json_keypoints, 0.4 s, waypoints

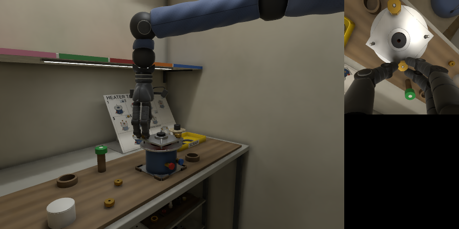R 923 -156 155, 1 1 -100, -56 83 0, 14, tips 0 -19 176, 15 18 177, -15 17 178. Base. Camera 369 310 344, 66 -73 -17, -74 -67 1
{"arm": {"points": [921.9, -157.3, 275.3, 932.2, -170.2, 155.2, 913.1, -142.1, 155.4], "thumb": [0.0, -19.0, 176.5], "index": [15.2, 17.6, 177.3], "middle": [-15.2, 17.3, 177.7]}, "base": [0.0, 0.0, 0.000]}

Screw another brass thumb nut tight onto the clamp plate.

{"arm": {"points": [919.2, -155.5, 275.8, 918.4, -164.6, 155.7, 922.1, -144.8, 155.9], "thumb": [0.0, -8.5, 172.1], "index": [15.2, 11.6, 175.1], "middle": [-15.2, 11.8, 175.1]}, "base": [-0.1, 0.1, 0.000]}
